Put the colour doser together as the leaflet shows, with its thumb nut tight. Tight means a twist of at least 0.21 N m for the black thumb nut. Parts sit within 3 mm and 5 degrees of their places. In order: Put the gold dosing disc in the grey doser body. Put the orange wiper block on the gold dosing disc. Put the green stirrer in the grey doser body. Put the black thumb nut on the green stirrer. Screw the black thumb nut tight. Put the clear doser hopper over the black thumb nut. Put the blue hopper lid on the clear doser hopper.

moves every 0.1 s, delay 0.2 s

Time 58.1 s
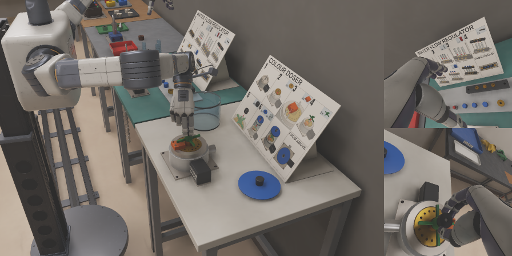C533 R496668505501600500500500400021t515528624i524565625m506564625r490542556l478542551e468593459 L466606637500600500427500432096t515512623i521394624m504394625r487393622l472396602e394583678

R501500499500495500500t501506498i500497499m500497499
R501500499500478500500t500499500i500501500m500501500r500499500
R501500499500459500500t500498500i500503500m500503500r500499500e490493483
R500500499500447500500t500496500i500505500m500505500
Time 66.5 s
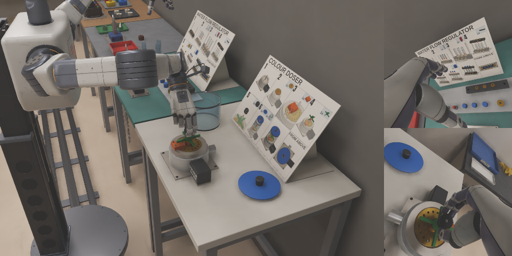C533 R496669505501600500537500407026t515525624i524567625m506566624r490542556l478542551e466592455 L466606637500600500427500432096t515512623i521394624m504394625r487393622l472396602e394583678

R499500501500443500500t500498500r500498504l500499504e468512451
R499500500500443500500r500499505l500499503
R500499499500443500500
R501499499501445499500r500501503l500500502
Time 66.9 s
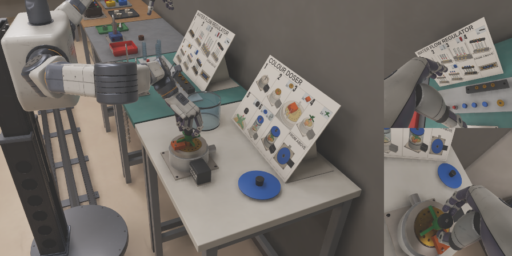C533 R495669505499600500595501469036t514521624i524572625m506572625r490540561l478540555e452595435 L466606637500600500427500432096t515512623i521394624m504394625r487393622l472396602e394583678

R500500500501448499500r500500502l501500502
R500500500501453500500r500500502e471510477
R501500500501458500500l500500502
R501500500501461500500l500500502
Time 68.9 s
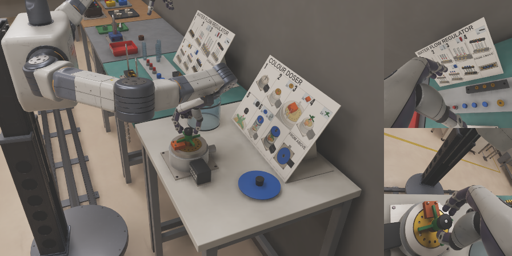C533 R495668505500600500401500515036t514521624i524572625m506572625r490540566l479539559e464608447 L466606637500600500427500432096t515512623i521394624m504394625r487393622l472396602e394583678

R500501499499443499500e508477524
R500499499498447499500e504473519
R500499500498466499500
hold
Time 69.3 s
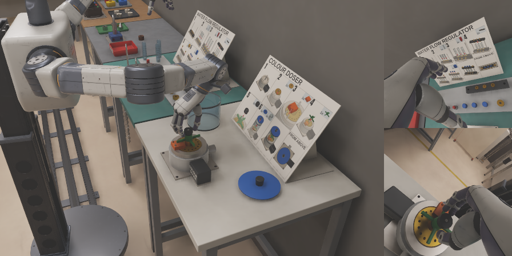C533 R496669505501600500419501441036t514521624i524572625m506572625r490540566l479539559e469602458 L466606637500600500427500432096t515512623i521394624m504394625r487393622l472396602e394583678

hold
hold
hold
R500500500500501500500t501507500i500494500m500495500
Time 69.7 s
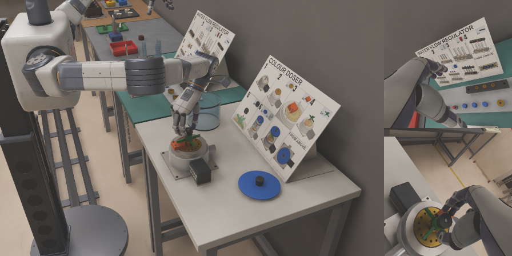C533 R496669505501600499433500426036t514521624i524572625m506572625r490540566l479539559e470598461 L466606637500600500427500432096t515512623i521394624m504394625r487393622l472396602e394583678

Rt501510500i500490500
R500500500500502500500t500504500i500496500m500495500
R500500499500502500500t500498500i500496500m500495500
R500500499500502500500i500500499m500495500
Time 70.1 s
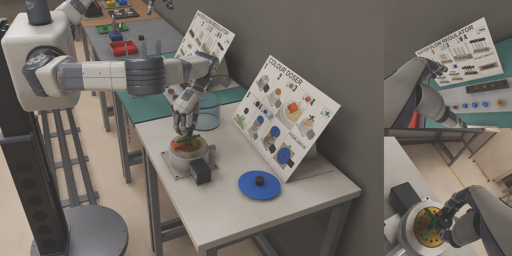C533 R496668505501600499432500426025t515526624i524566625m506568625r490540566l479539559e470598461 L466606637500600500427500432096t515512623i521394624m504394625r487393622l472396602e394583678

R500500499500505500500t501507499i500496499m500498499
R500500500500521500500t501515497i499494499m500497498r500500497l500500498e499501497
R500500500500538500500t501514497i499494499l501500497
R500500500500550500500m500496498r500500497e495506486
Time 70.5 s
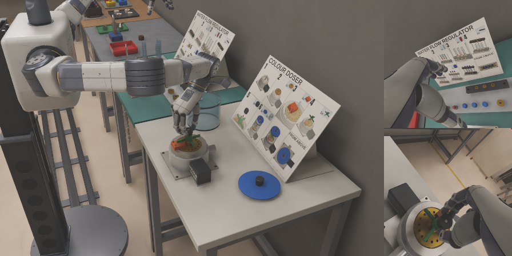C533 R496668504501600499428500431024t515525624i524564625m506565625r490540566l479539559e470599460 L466606637500600500427500432096t515512623i521394624m504394625r487393622l472396602e394583678

R500500500501554500500t502514497i499494498m500494498r500500497l501501497
R500500500501556500500t502511497i499495498m500495498r500500497e488504474
R500500500501556500500r500500497l500500498
R500500500500556500500i499494498r500501497l500500498
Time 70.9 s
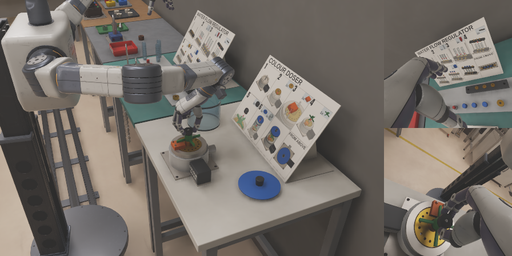C533 R496669505500600499400500503022t514527624i524564625m506565625r490540561l479540555e467601453 L466606637500600500427500432096t515512623i521394624m504394625r487393622l472396602e394583678

R499500500501556500500t503513497i499493498m500494498l500500498e474503460
R500500500501556499500t503515496i499492498r500501498l500501498
R500500500501556499500t503516496m499493498r500501498l500501498e467498461
R500500499500555500500
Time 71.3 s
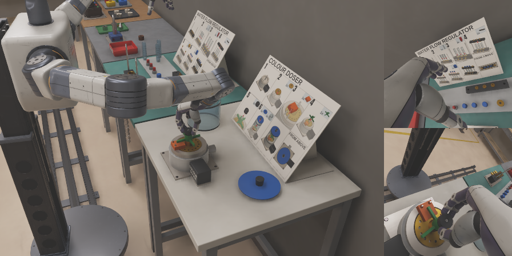C533 R496669505500600499424501565022t514527624i524564625m506565625r490541558l479540553e460602442 L466606637500600500427500432096t515512623i521394624m504394625r487393622l472396602e394583678

R500500499500555500500i498492498r500501499l500501499
R500500500501552500500
R500500500501549499500e470497477
R500500500500545499500r499501499
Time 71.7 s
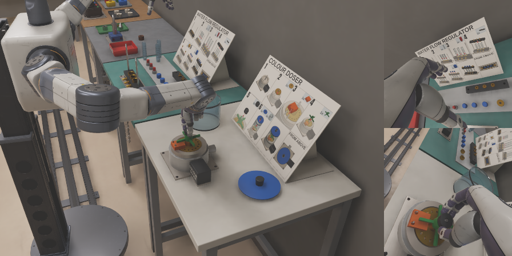C533 R496669505499600499491501600021t515528624i524564625m506565625r490542557l478541551e447602428 L466606637500600500427500432096t515512623i521394624m504394625r487393622l472396602e394583678

R500500500500541500500
R500500500500538500500e486508489
R499501500500538500500e491515492
R500501500500538500500e497515496
